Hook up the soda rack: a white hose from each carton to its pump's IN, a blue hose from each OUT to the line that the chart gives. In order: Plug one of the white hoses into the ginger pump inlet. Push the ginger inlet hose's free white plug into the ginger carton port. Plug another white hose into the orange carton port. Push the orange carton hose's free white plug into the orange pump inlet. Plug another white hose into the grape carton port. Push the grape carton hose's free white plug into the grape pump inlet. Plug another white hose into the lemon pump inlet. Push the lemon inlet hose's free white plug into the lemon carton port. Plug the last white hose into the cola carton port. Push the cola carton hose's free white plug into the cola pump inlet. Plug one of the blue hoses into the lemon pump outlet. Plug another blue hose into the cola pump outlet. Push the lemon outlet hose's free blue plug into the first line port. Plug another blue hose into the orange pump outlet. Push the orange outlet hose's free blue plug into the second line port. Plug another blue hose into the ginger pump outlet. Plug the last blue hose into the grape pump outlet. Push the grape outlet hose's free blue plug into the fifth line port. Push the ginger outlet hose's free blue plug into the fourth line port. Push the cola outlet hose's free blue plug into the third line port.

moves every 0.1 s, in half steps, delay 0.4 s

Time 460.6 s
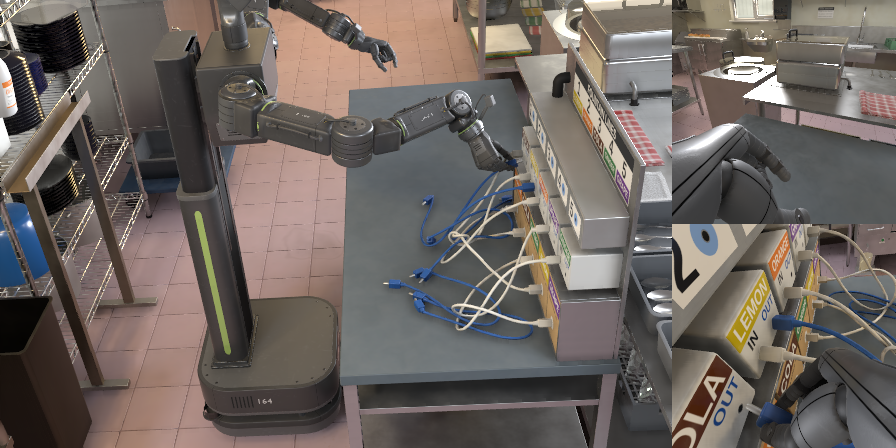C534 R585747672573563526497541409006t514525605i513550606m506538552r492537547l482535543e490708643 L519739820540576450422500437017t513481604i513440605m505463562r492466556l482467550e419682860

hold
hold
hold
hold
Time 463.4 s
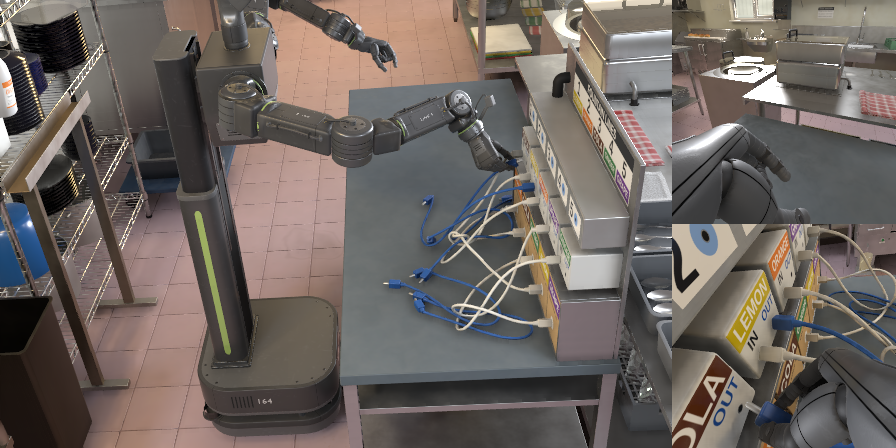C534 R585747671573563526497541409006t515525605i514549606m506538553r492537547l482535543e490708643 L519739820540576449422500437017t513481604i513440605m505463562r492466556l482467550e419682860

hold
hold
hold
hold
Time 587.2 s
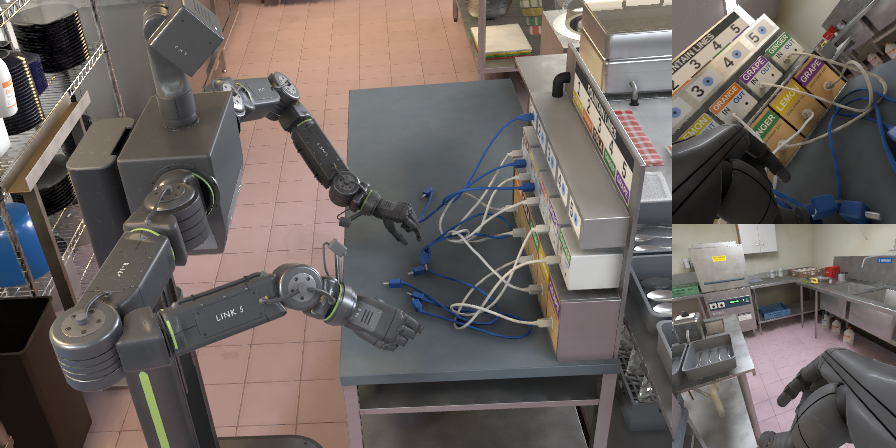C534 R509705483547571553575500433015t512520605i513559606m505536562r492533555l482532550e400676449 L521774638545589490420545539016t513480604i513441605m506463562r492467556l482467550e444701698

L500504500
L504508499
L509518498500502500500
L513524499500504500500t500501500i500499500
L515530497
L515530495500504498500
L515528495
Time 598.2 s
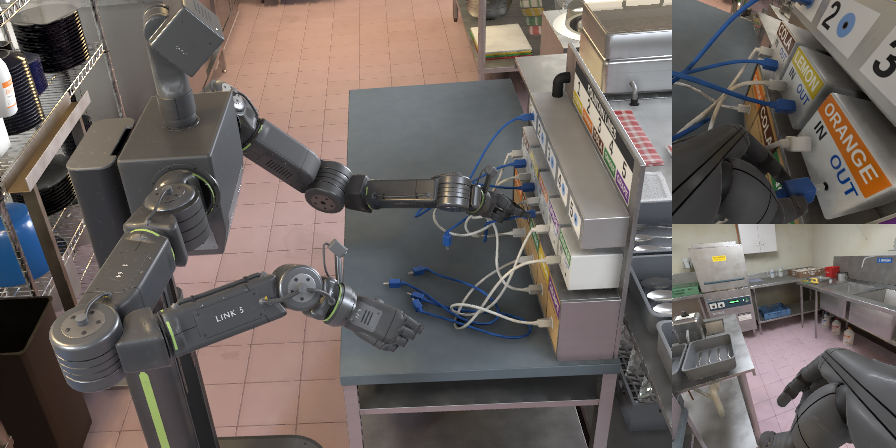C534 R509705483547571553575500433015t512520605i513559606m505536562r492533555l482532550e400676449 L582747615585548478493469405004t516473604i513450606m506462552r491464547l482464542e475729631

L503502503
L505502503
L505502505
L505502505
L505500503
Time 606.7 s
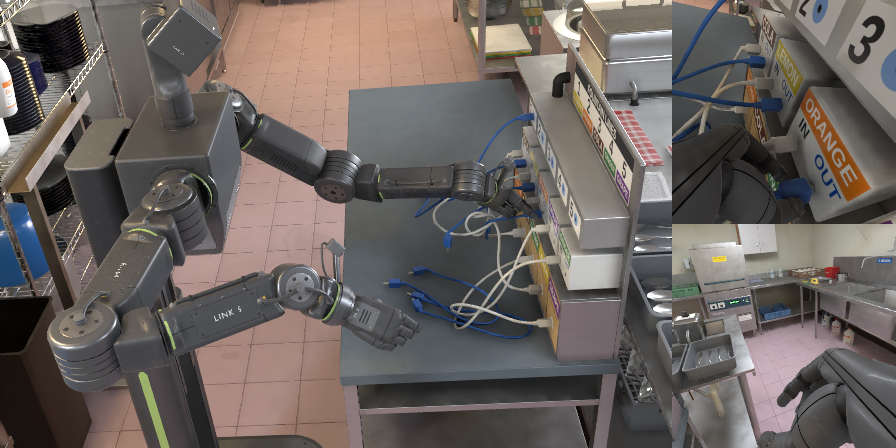C534 R509705483547571553575500433015t512520605i513559606m505536562r492533555l482532550e400676449 L587747616576560476494469405004t512472604i513449606m506462552r491464547l482464542e482721628

hold
hold
L502498498
L498498502
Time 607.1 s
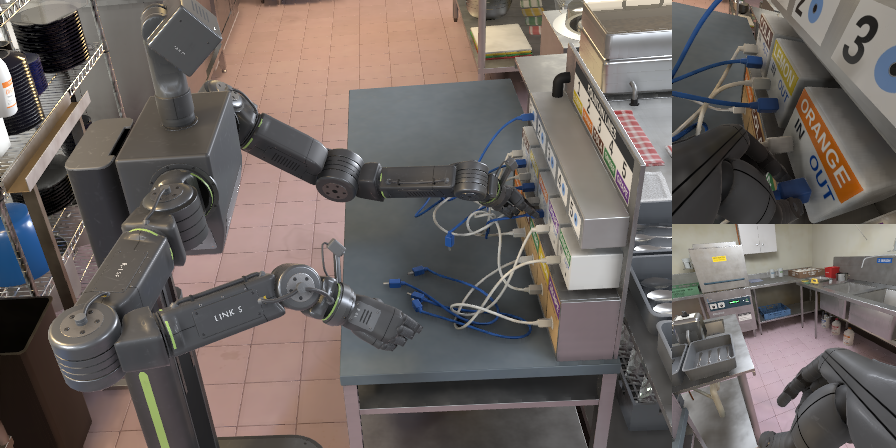C534 R509705483547571553575500433015t512520605i513559606m505536562r492533555l482532550e400676449 L588747615576560476494469405004t512472604i513449606m506462552r491464547l482464542e483720627

L491500502
L487500503
hold
hold
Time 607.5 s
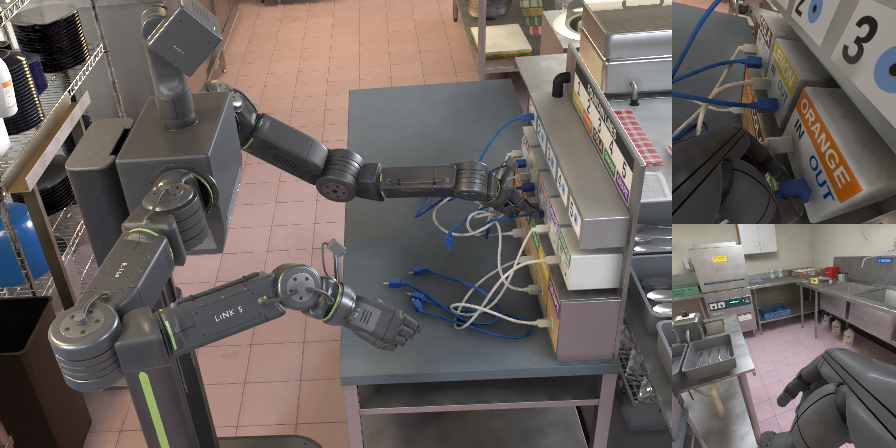C534 R509705483547571553575500433015t512520605i513559606m505536562r492533555l482532550e400676449 L588747615576560476494469405004t512472604i513449606m506462552r491464547l482464542e483720627

hold
hold
hold
L495498503
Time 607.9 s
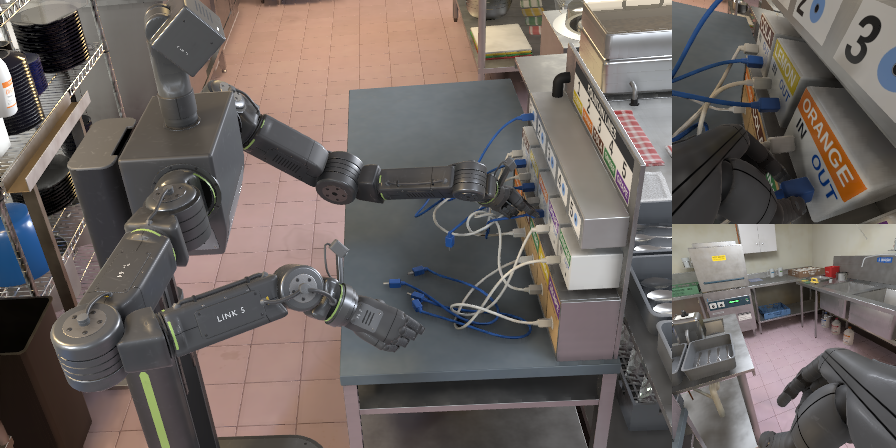C534 R510706483547571553575500433015t512520605i513559606m505536562r492533555l482532550e400676449 L587747615577559475494469405004t514472604i513449606m506462552r491464547l482464542e481722628

hold
hold
hold
Lt502473488i506529485
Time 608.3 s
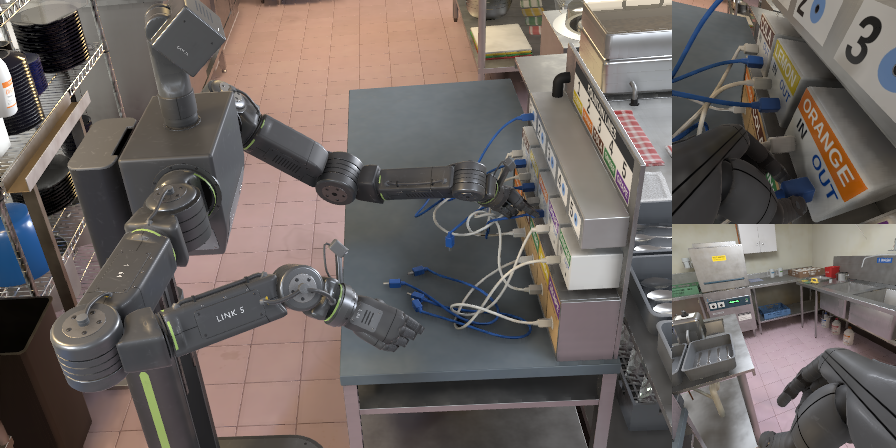C534 R510706483547571553575500433015t512520605i513559606m505536562r492533555l482532550e400676449 L587747615577559475494469405004t515472604i513449606m506462552r491464547l482464542e481722628

L493498503t501479492i505524489m500500502r500500501l500500501
L491498502t499492497i502509496m500502504r500503503l501501502
Lt498505500i500495499m500501506r500502505l501502506
Lt498507500i500493499m499501507r500501507l501502506
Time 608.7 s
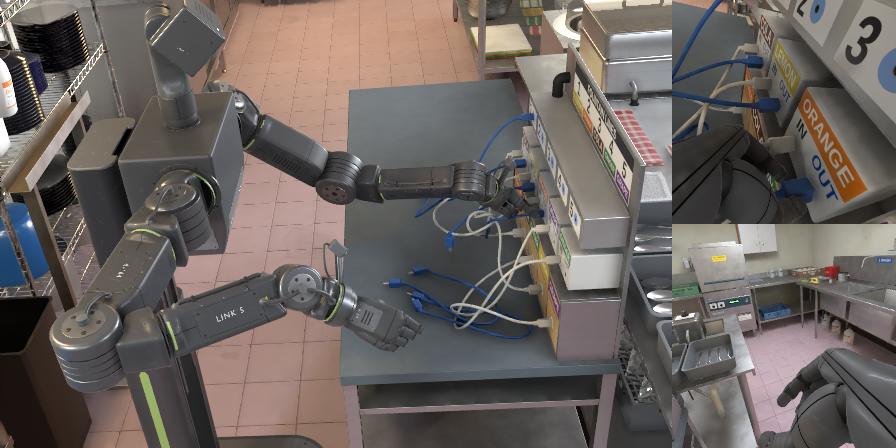C534 R509705483547571553575500433015t512520605i513559606m505536562r492533555l482532550e400676449 L587747616577559475494469405004t515472604i513449606m506462552r491464547l482464542e481722628

Lt498508501i499493500
Lt499505500m500500504r500500503l500501502
Lt500501500i500499500
L498500502l500500501
L487490505
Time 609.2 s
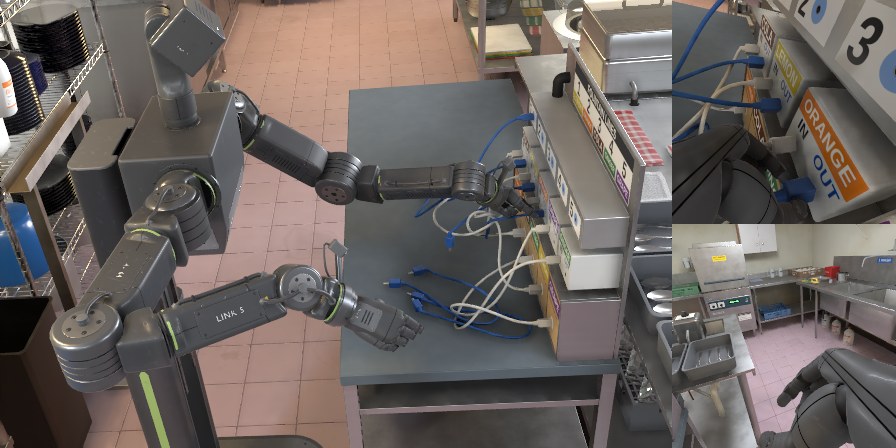C534 R509705483547571553575500433015t512520605i513559606m505536562r492533555l482532550e400676449 L587747616577559475494469405009t513476604i513445605m506463558r491466552l482467548e481722629

L472478508
L452466512502502500500
L440460513506506501500
L438462511512512501500e459544511
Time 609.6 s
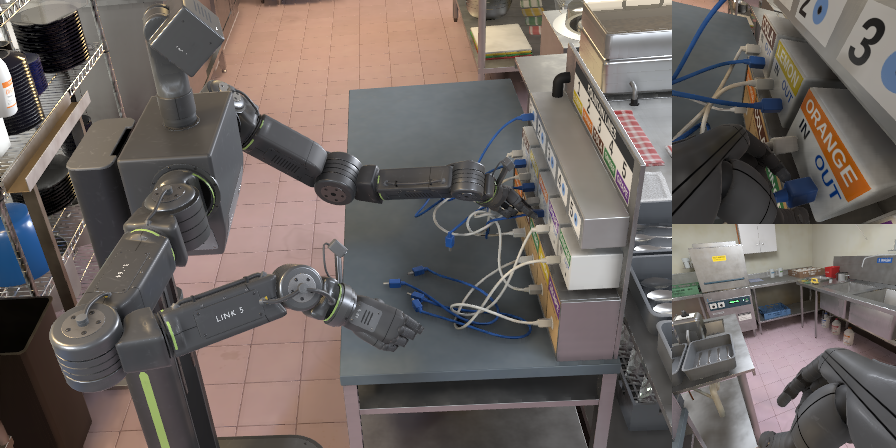C534 R509705483547571553575500433015t512520605i513559606m505536562r492533555l482532550e400676449 L587747616577559475494469405015t513480604i513441605m506464562r492466555l482467550e481722629

L443470510518518502500e455546492
L452478506524524503500
L460484504528528504500e466530505
L467488503530530504500
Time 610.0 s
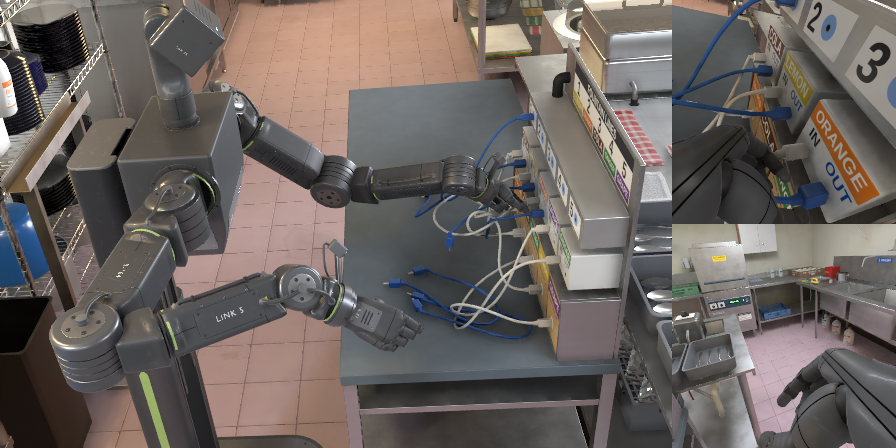C534 R509705483547571553575500434015t512520605i513559606m505536562r492533555l482532550e400676449 L581743617576560475493470405015t513480604i513442605m506464562r491466555l482467550e477727632

L469490501530530504500
L469488499530532503500
L469490499530532503500e479512528
L469490499530532504500
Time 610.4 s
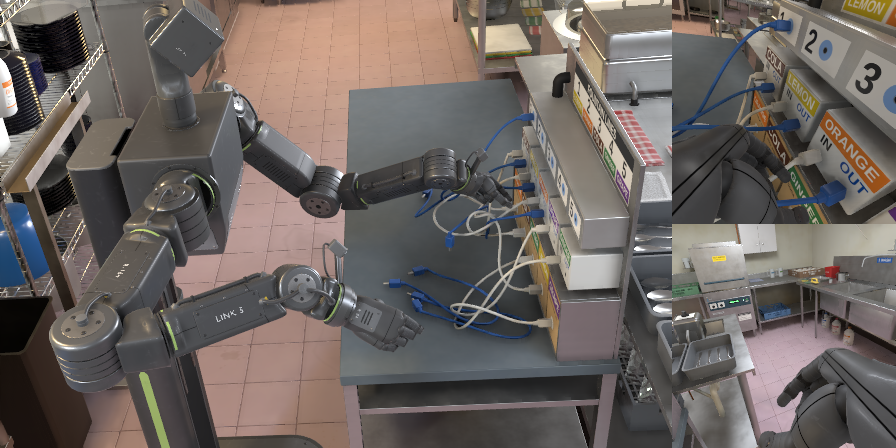C534 R509705483547571553575500433015t512520605i513559606m505536562r492533555l482532550e400676449 L573739617572564473482480404015t513480604i513442605m506464562r491466555l482467550e471733632

L469490499530532504500
L472488498530532504500
L472488498530532504500e485506530
L472488498530532504500e484508519
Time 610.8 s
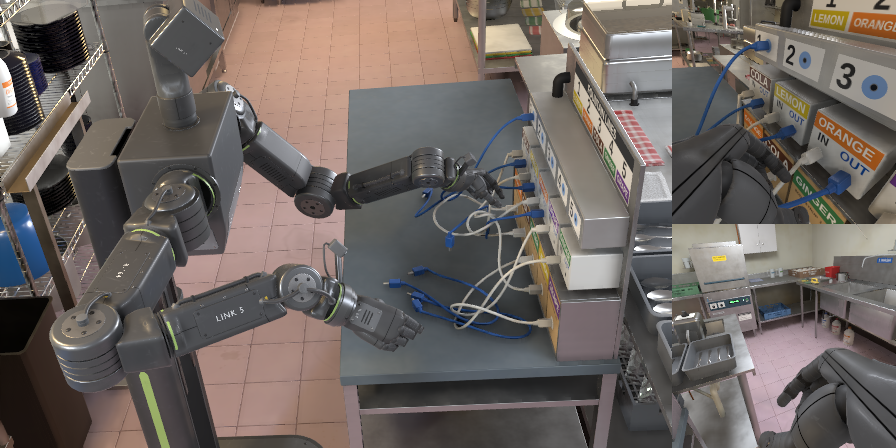C534 R509705483547571553575500434015t512520605i513559606m505536562r492533555l482532550e400676449 L568737617566570473466496406015t513480604i513442605m506464562r491466555l482467550e467735637

L472488498530532504500e480512508
L472488498530532504500e479514504
L470490497530532504500e475516501
L469490499530532504500e475516501
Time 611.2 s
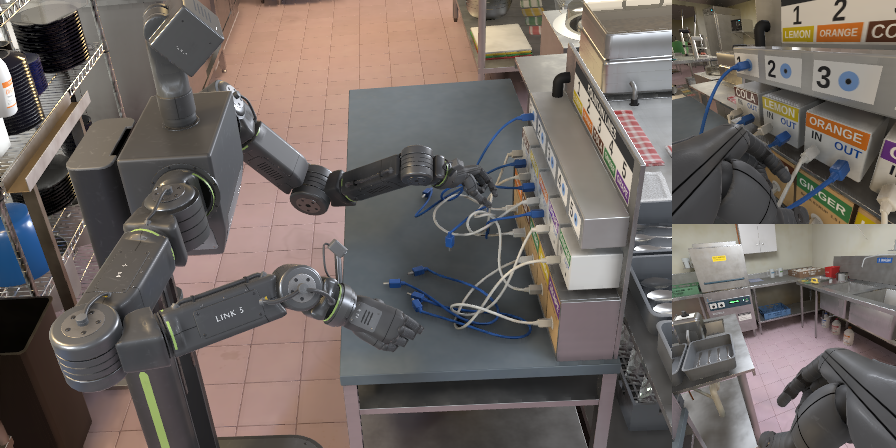C534 R509705483547571553575500433015t512520605i513559606m505536562r492533555l482532550e400676449 L563736617560576474450510414015t513480604i513442605m506464562r491466555l482467550e465737642

L467490499528532504500
L469490501528530502500
L469494501530530503500
L471498500530530504500
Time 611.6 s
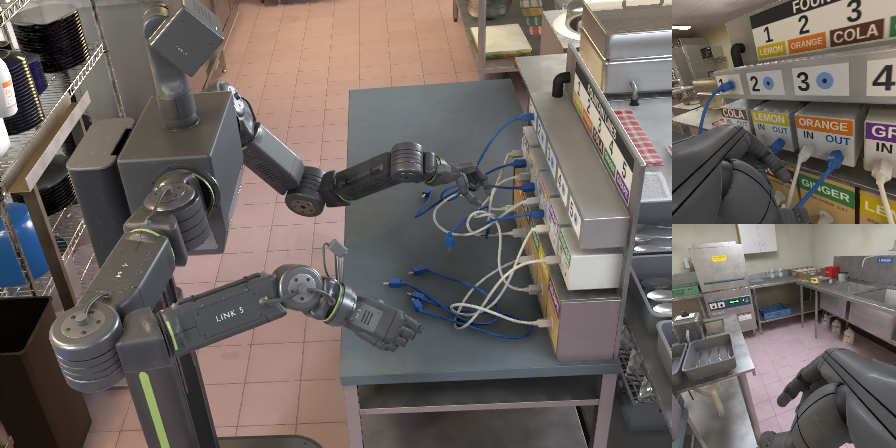C534 R509705483547571553575500433015t512520605i513559606m505536562r492533555l482532550e400676449 L559734616553582477435522427015t513480604i513442605m506464562r491466555l482467550e461739643

L474502498530532504500
L479508495530532504500
L482514496530532504500t500501500i500499500
L485516495530532504500
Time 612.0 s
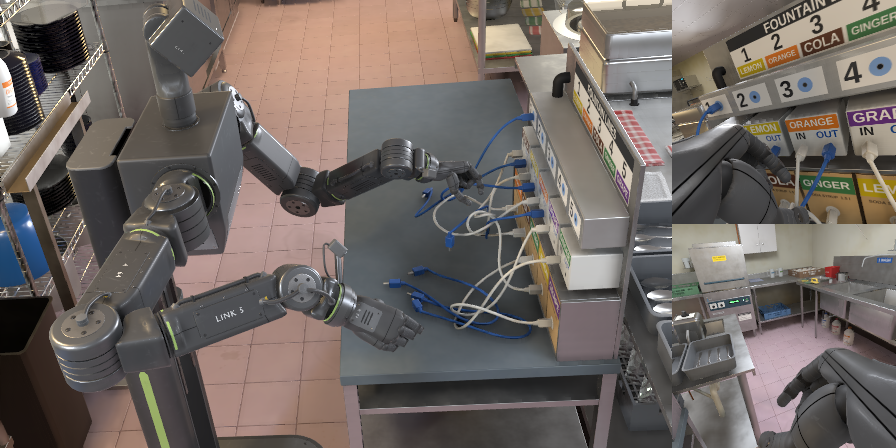C534 R509705483547571553575500433015t512520605i513559606m505536562r492533555l482532550e400676449 L554733616548586482424531443015t513480604i513442605m506464562r491466555l482467550e458740646

L484518497530532504500
L484518497530532504500
L484520499530532504500
L484520497530532504500
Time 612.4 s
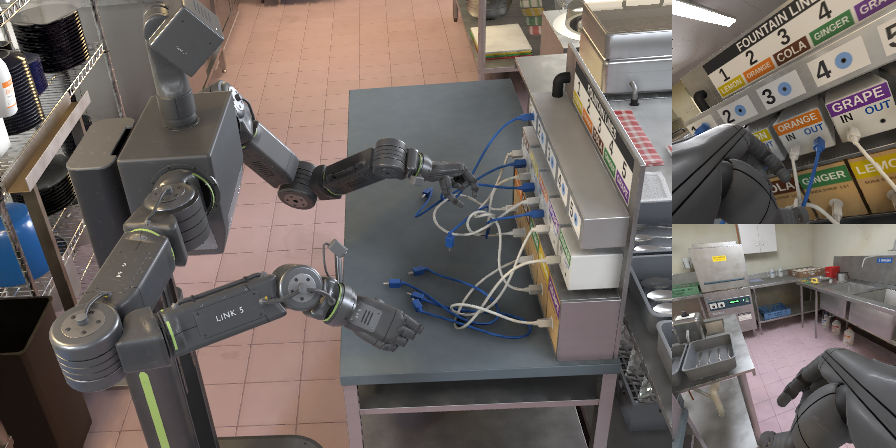C534 R509705483547571553575500433015t512520605i513559606m505536562r492533555l482532550e400676449 L550734616544589489415537463015t513480604i513441605m506464562r491466555l482467550e457739653

L484520497530532504500
L486520497530532504500
L486518497528532504500
L486518497528532504500
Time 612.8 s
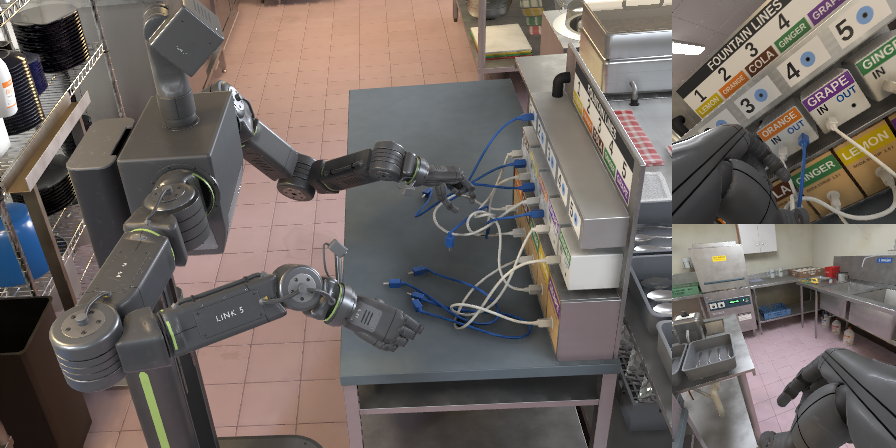C534 R509705483547571553575500433015t512520605i513559606m505536562r492533555l482532550e400676449 L548738615540592498409539488016t513481604i513441605m506464562r491466555l482467550e456736660

L486520497530532504500
L484520497530532504500
L484520499530532504500
L484518499530532504500
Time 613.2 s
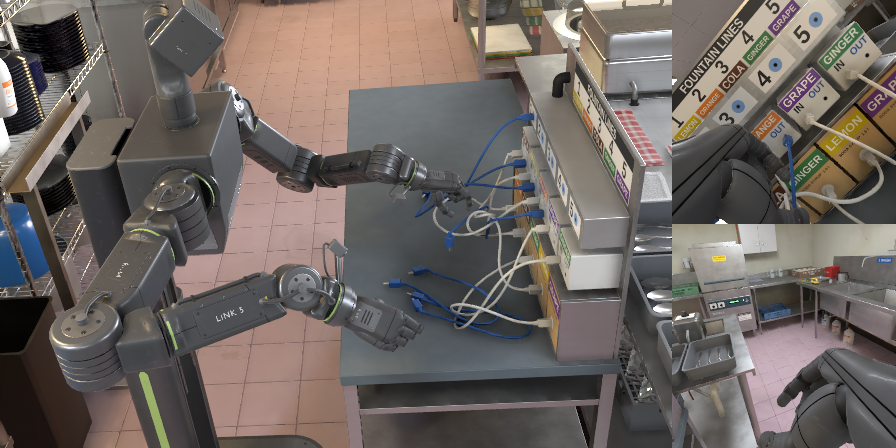C534 R509705483547571553575500433015t512520605i513559606m505536562r492533555l482532550e400676449 L546741615538592506408538508016t513481604i513441605m506464562r491466555l482467550e456734664

L484518499529532506500
L486518499530530504500
L484520497530530504500
L484520497530532504500
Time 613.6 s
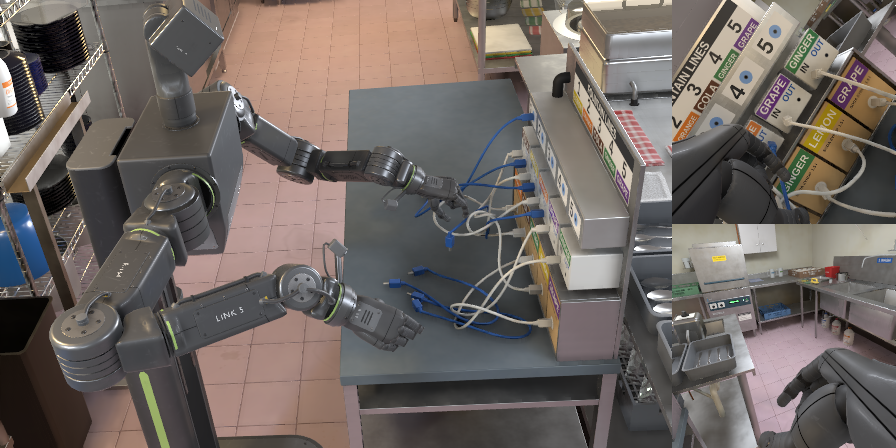C534 R509705483547571553575500433015t512520605i513559606m505536562r492533555l482532550e400676449 L544744614538591515410533530016t513481604i513441605m506464562r491466555l482467550e456731668

L484522499530532504500
L484520499530532504500
L482520498530532504500t500501500i500499500
L484520497527530506500
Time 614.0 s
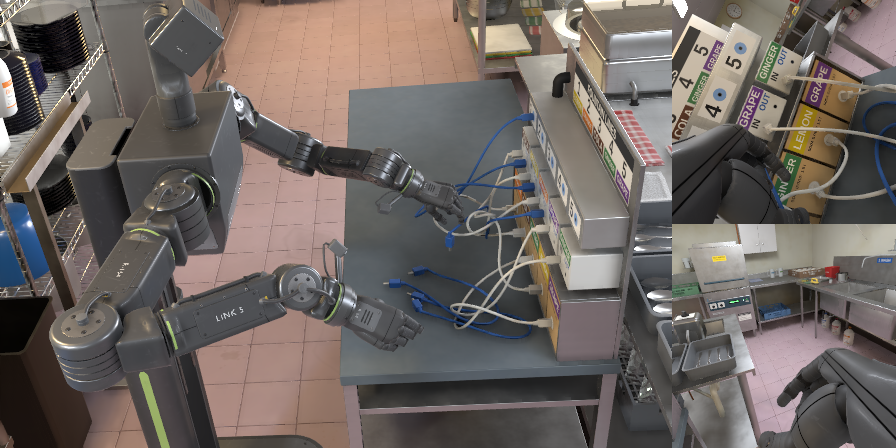C534 R509705483547571553575500433015t512520605i513559606m505536562r492533555l482532550e400676449 L542747614539589523416524549016t513481604i513441605m506464562r491466555l482467550e457728671

L486518499523526505500
L488516499520522504500
L490512500516516503500
L494506499510512502500
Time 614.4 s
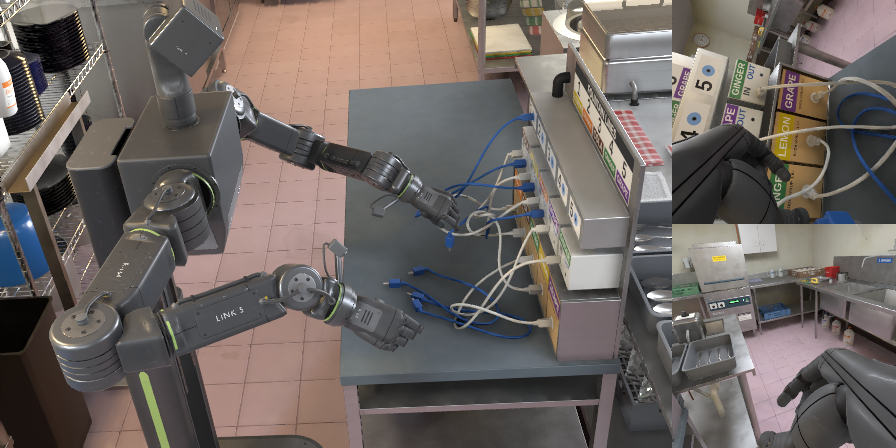C534 R509705483547571553575500433015t512520605i513559606m505536562r492533555l482532550e400676449 L540750613542586531426512566016t513481604i513440605m506464562r491466555l482467550e458725674

L496502499
hold
hold
hold
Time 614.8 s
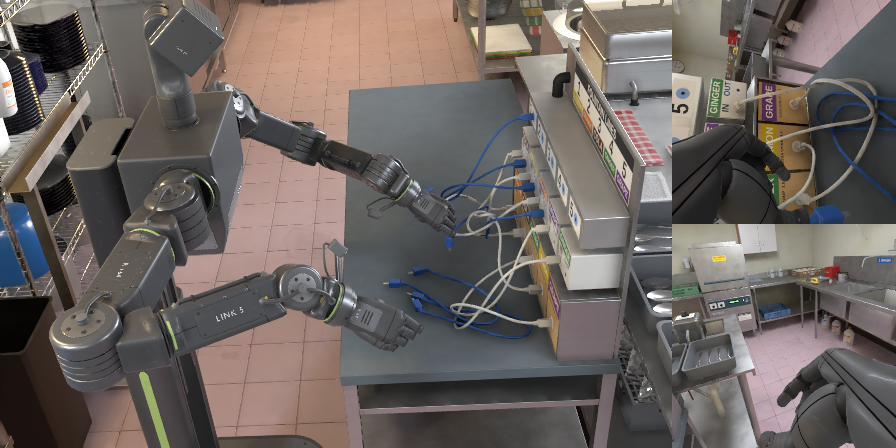C534 R509705483547571553575500433015t512520605i513559606m505536562r492533555l482532550e400676449 L538753613544582536435502576017t512481604i513440605m506464562r491466555l482467550e459723675

L499502504500494498500
L503506507500488498500
L504514511502478498500
L507518514502472498500
L509522514503466497500e506518473
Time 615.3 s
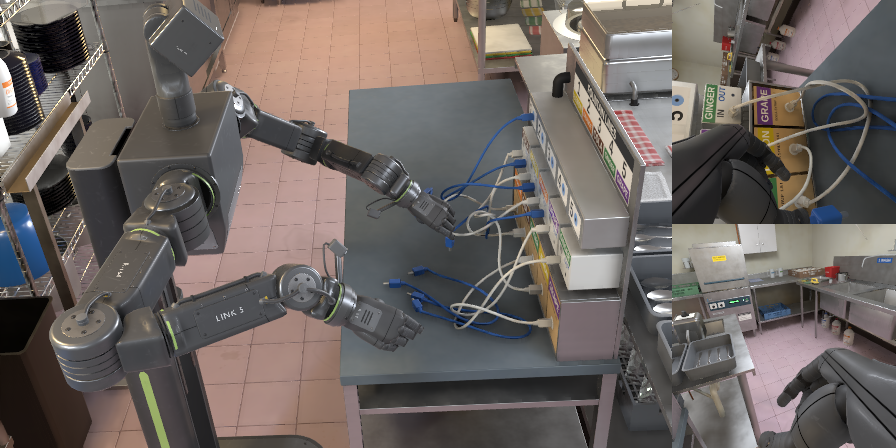C534 R509705483547571553575500433015t512520605i513559606m505536562r492533555l482532550e400676449 L538753613545582536438500578017t512481604i513440605m506464562r491466555l482467550e460723675

L509520514503466497500
L509520516505466497500
L507516514503470497500
L507512514502476498500
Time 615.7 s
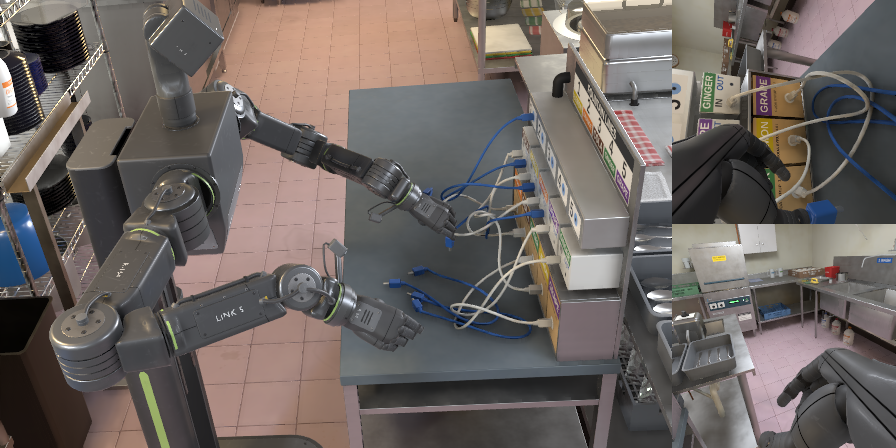C534 R509705483547571553575500433015t512520605i513559606m505536562r492533555l482532550e400676449 L539755614541581541430499572017t512481604i513440605m506464562r491466555l482467550e460725673

L504508509502482498500
L503504507
hold
hold
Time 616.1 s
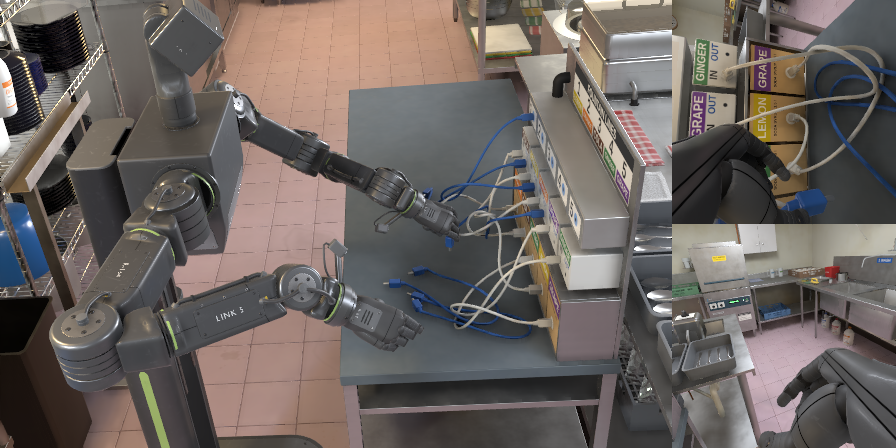C534 R509705483547571553575500433015t512520605i513559606m505536562r492533555l482532550e400676449 L540759617534580549419499558017t512481604i513440605m506464562r491466555l482467550e461727668

hold
L499500504
L499502506
L498504508t500495500i500504500m500500499l500500499
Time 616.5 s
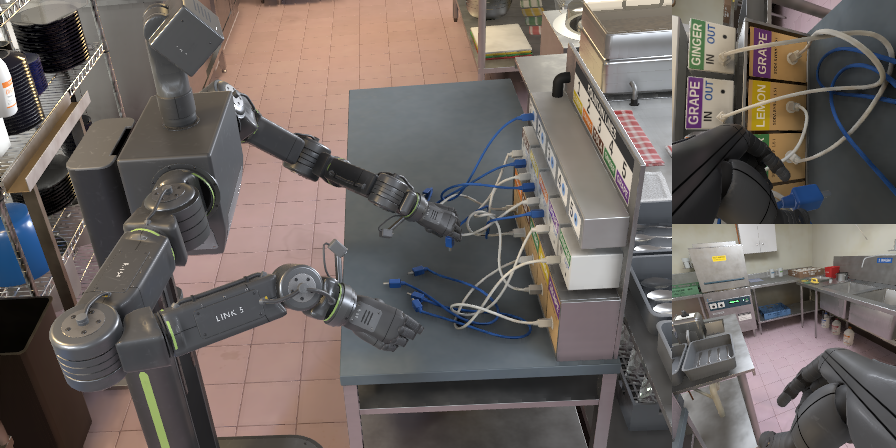C534 R509705483547571553575500433015t512520605i513559606m505536562r492533555l482532550e400676449 L541760618531579553414499551017t512481604i513440605m506464562r491466555l482467550e461729666

L498506508498498500500t500499500i499501500m499500500l500501500
L498506508t500495499i500504499l500500499
L498506508t500502500i500499500m500500501l500500501
L499506506
hold
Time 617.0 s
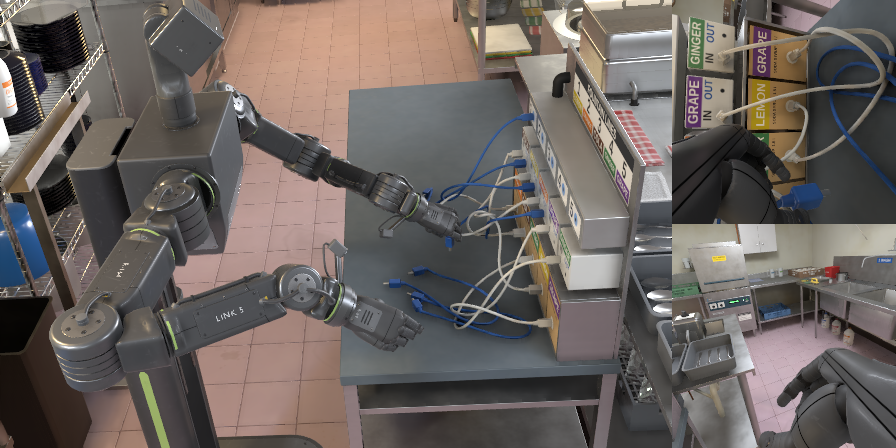C534 R509705483547571553575500433015t512520605i513559606m505536562r492533555l482532550e400676449 L541760618531579553414499551016t512481604i513441605m506464562r491466555l482467550e461729666

hold
hold
Ll500500499
hold
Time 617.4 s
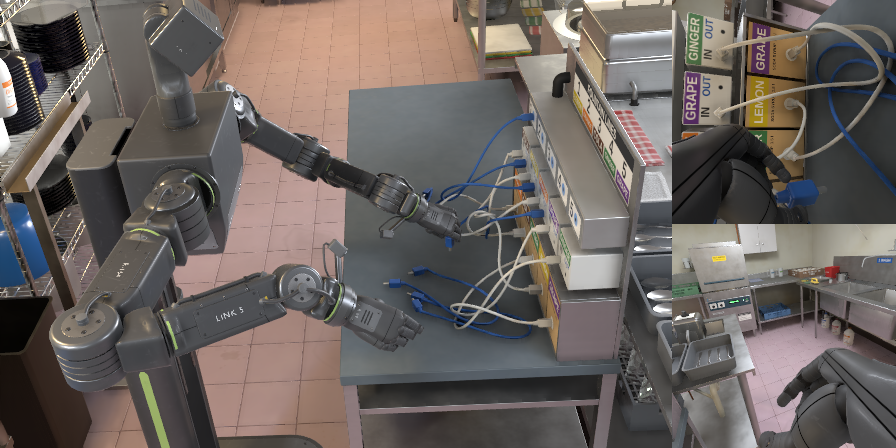C534 R509705483547571553575500433015t512520605i513559606m505536562r492533555l482532550e400676449 L541761619530580552414500551015t512480604i513441605m505464563r491466555l482467551e460729667

hold
Lt500496500i500504500
hold
Lt500496500i500504500
Lt500496500i500504500
Li500504500
Lt500497500i500504500
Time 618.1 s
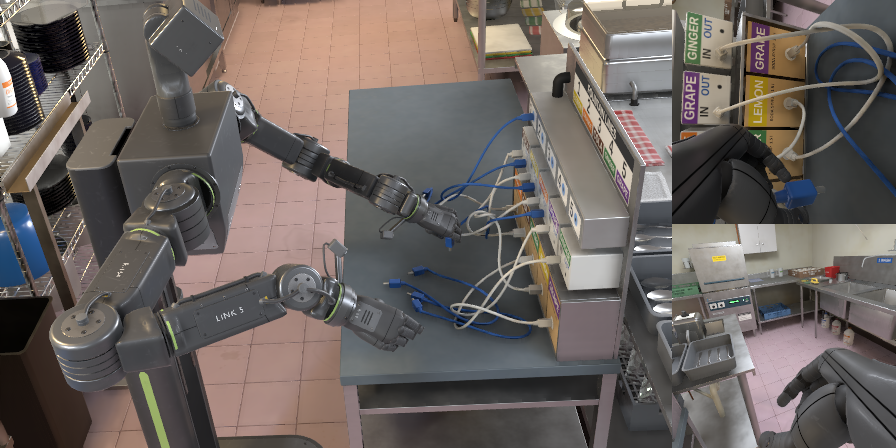C534 R509705483547571553575500433015t512520605i513559606m505536562r492533555l482532550e400676449 L541762619530580552414500551013t512479604i513443605m505464563r492466555l482467550e460729667

Lt500497500i500505500
Lt501495499i501506499m500500499
Lt502485495i503515494m500500498r500500498l500500498
Lt503475489i505524488m500500497l501500498
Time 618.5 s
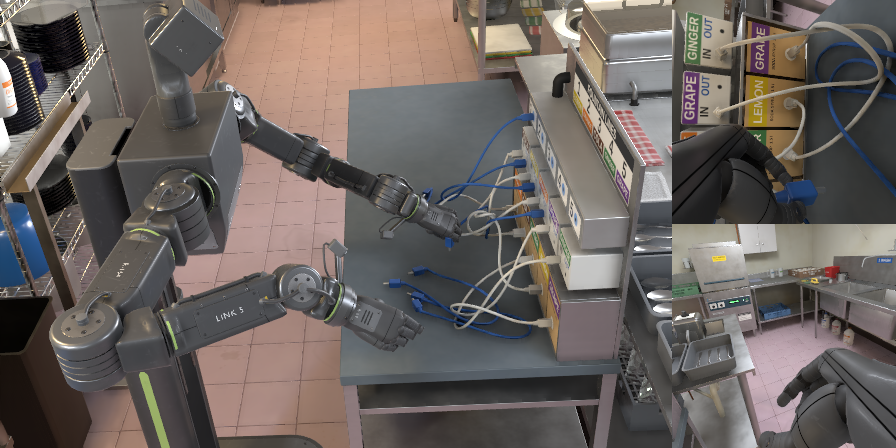C534 R509705483547571553575500433015t512520605i513559606m505536562r492533555l482532550e400676449 L541761619530580552414500551007t513475604i513447605m505464563r492466555l482467550e460729667

Lt503474488i505524487m500500497r500500497
Lt503473488i505525487m500500497l501499498
Lm500500497r500500498
Lr500500498l500500498
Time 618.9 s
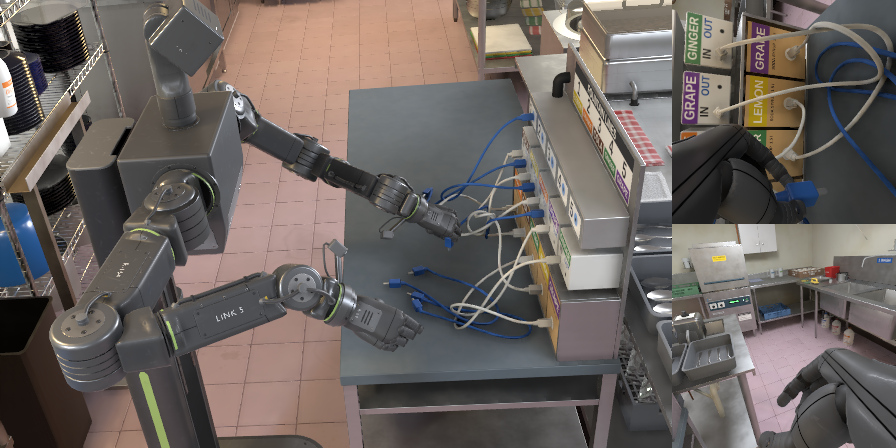C534 R509705483547571553575500433015t512520605i513559606m505536562r492533555l482532550e400676449 L541761619530580552414500551005t513474604i514449605m505463561r492466554l482467549e460729667

Lm500500497r500500498l500500498
hold
Lm500500498r500499498l500500498
L497498503498498500500m500500498r500499498l500499498
L499494504493494503500
L498490508486488507500
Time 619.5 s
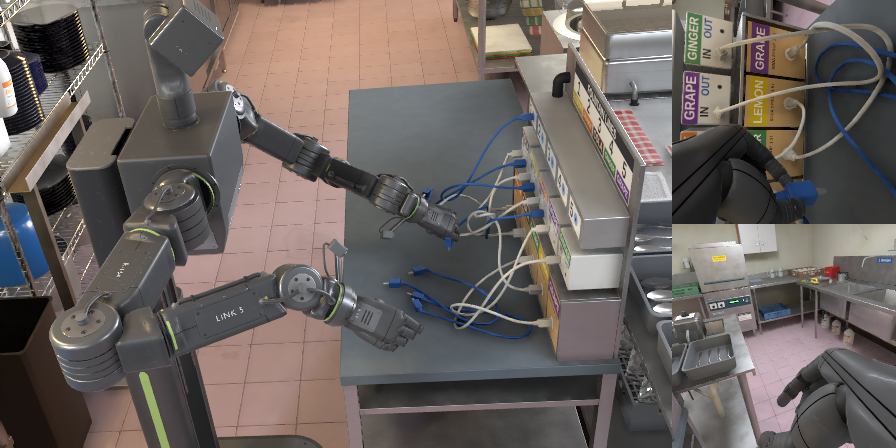C534 R509705483547571553575500433015t512520605i513559606m505536562r492533555l482532550e400676449 L541761619530580552414500551004t513473604i513450605m506463556r492466550l482467545e460729667

L500484510477484511500m500499499r500499499l500499499
L499480512472480514500
L501476515468478514500
L499474514468476515500
L499474514466476515500
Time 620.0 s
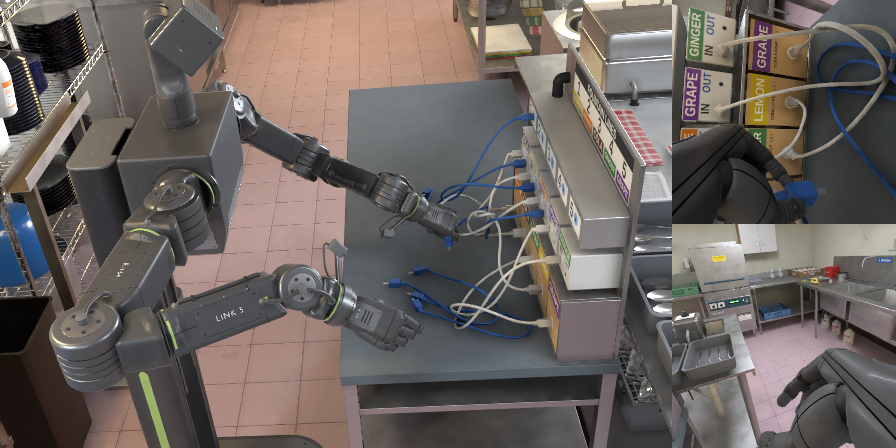C534 R509705483547571553575500433015t512520605i513559606m505536562r492533555l482532550e400676449 L541761620528581551412500548004t513473604i513450605m506463554r492465548l482466543e460729667

L499476514468476515500e507492506
L499476512468476515500e512482513
L501476513468476515500e514474519
L499476512468476515500e515468524
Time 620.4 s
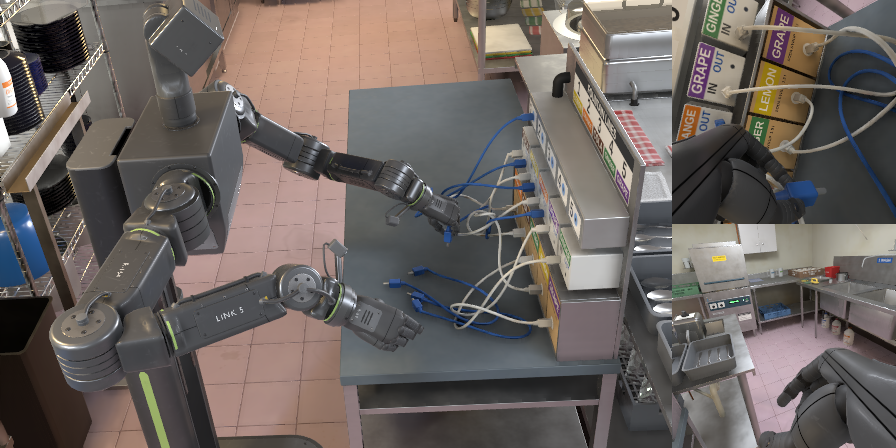C534 R509705483547571553575500433015t512520605i513559606m505536562r492533555l482532550e400676449 L541758621516591539407500538004t513473604i513450605m506462553r492465547l482465542e461728667

L501476515466474515500e514466528
L501476515468474515500e512466527
L500476516468474514500e510466529
L500478516470472514500e507466526
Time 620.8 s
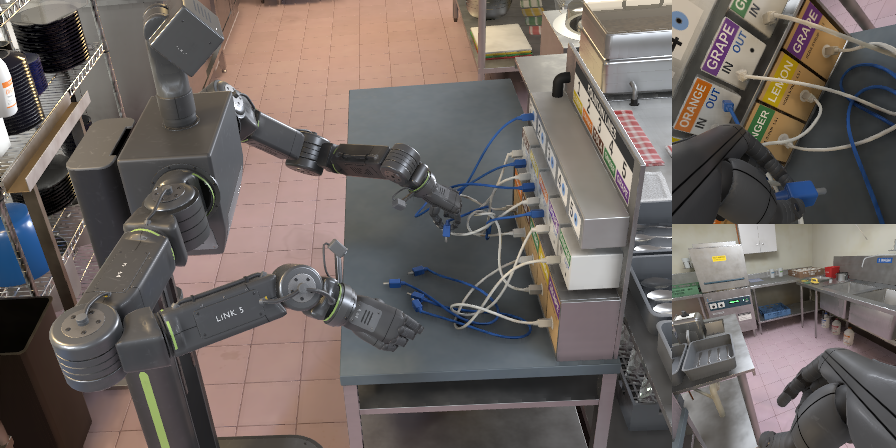C534 R509705483547571553575500433015t512520605i513559606m505536562r492533555l482532550e400676449 L541754622502598522403497524004t513473604i513450605m506462553r492465547l482465542e463725669

L500480516471470512500e505468526
L502480517473468510500e505468524
L504482517474466509500e503470523
L504484517474466509500e503470523
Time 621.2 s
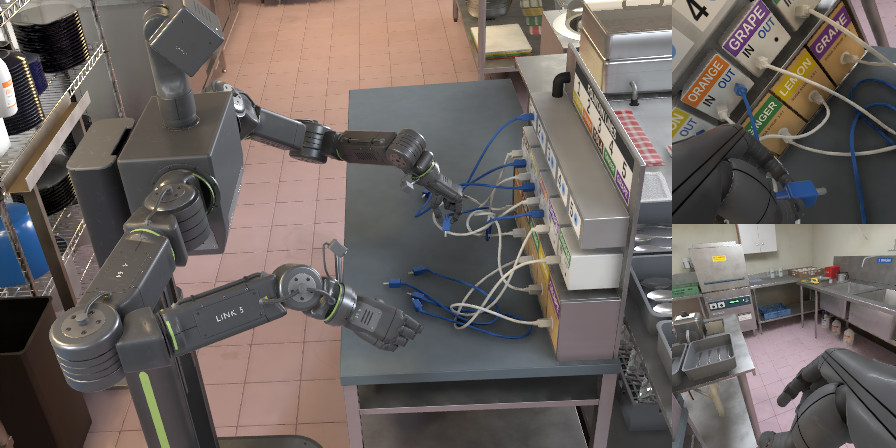C534 R509705483547571553575500433015t512520605i513559606m505536562r492533555l482532550e400677449 L541751624493600504401492511004t513473604i513450605m506462553r492465547l482465542e464720674

L502484517474466509500e501470523
L502484517476466509500e501470525
L500482516476466509500e499468522
L500482516476464509500e499468524
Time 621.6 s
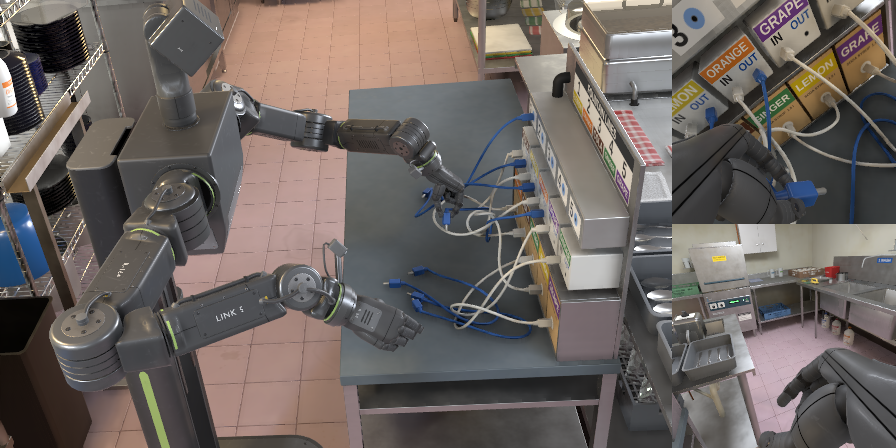C534 R509705483547571553575500433015t512520605i513559606m505536562r492533555l482532550e400676449 L541748626488598487401487495004t513473604i513450605m506462553r492465547l482465542e465715678

L500482516474466509500e497468522
L500484516474466509500e495470523
L500484516474466509500e495470521
L500484516476466509500e495470521
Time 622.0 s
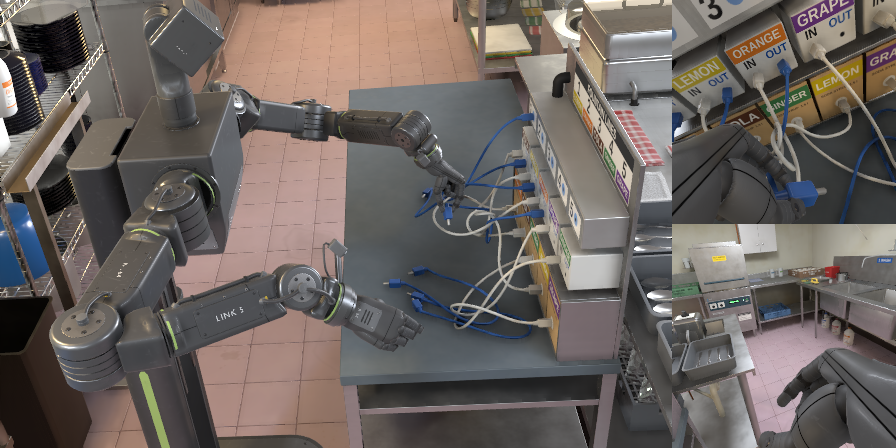C534 R509705483547571553575500433015t512520605i513559606m505536562r492533555l482532550e400677449 L542746627487595473404481481004t513473604i513450605m506462553r492465547l482465542e465711681

L500484518476466509500
L500484516476466509500
L502484517474466509500
L504484517474464509500
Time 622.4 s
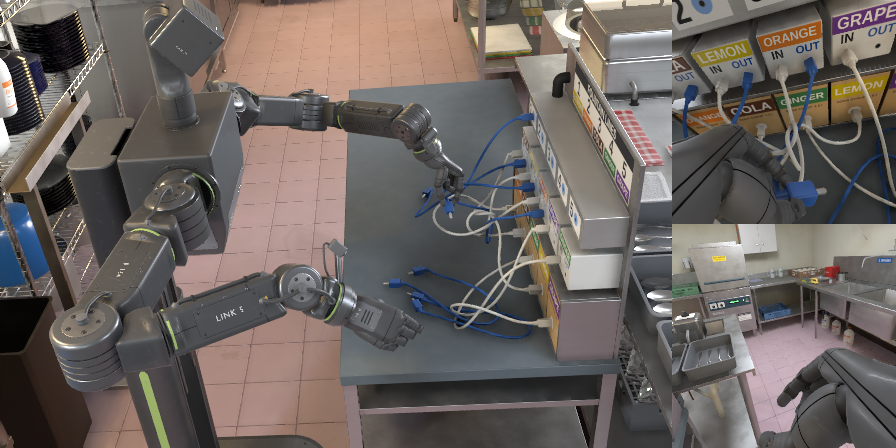C534 R509705483547571553575500433015t512520605i513559606m505536562r492533555l482532550e400677449 L542743629489590457410473466004t513473604i513450605m506462553r492465547l482465542e464706685

L508482518474464509500e492494508
L510482519476466507500
L512482519476466507500
L513482517474466507500
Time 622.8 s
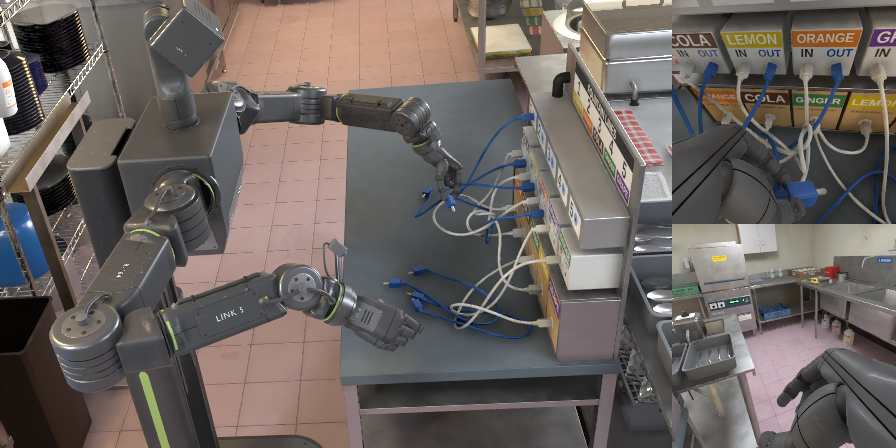C534 R509705483547571553575500433015t512520605i513559606m505536562r492533555l482532550e400677449 L543741631494583444419463454004t513473604i513450605m506462553r492465547l482465542e463704687

L513482517474464507500
L512484519474464505500
L514484519474464505500
L515482518474466505500
